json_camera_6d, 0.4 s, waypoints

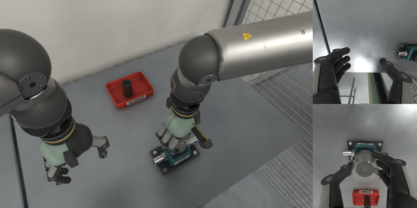R 63 99 571, -1 60 80, -81 47 -36, 51, tips 0 -34 144, 23 25 146, 0 34 146, -23 26 146. L -172 136 471, -1 60 80, 89 -35 28, 73, tips 0 46 145, 23 -44 146, 0 -45 146, -23 -44 147. Base. Camera 625, 1 -60 -80
{"right": {"position": [0.063, 0.099, 0.571], "rotation": [0.590, 0.649, -0.479, -0.807, 0.466, -0.362], "gripper": 0.051, "thumb": [0.000, -0.034, 0.144], "index": [0.023, 0.025, 0.146], "middle": [0.000, 0.034, 0.146], "ring": [-0.023, 0.026, 0.146]}, "left": {"position": [-0.172, 0.136, 0.471], "rotation": [-0.448, -0.719, 0.531, 0.894, -0.351, 0.279], "gripper": 0.073, "thumb": [0.000, 0.046, 0.145], "index": [0.023, -0.044, 0.146], "middle": [0.000, -0.045, 0.146], "ring": [-0.023, -0.044, 0.147]}, "base": [0.000, 0.000, 0.000]}

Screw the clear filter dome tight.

{"right": {"position": [0.061, 0.100, 0.571], "rotation": [-0.019, 0.798, -0.602, -1.000, -0.021, 0.003], "gripper": 0.036, "thumb": [0.000, -0.001, 0.133], "index": [0.023, 0.008, 0.141], "middle": [0.000, 0.016, 0.142], "ring": [-0.023, 0.007, 0.141]}, "left": {"position": [-0.173, 0.136, 0.471], "rotation": [-0.448, -0.719, 0.531, 0.894, -0.351, 0.278], "gripper": 0.072, "thumb": [0.000, 0.046, 0.145], "index": [0.023, -0.044, 0.146], "middle": [0.000, -0.044, 0.146], "ring": [-0.023, -0.044, 0.147]}, "base": [0.000, 0.000, 0.000]}
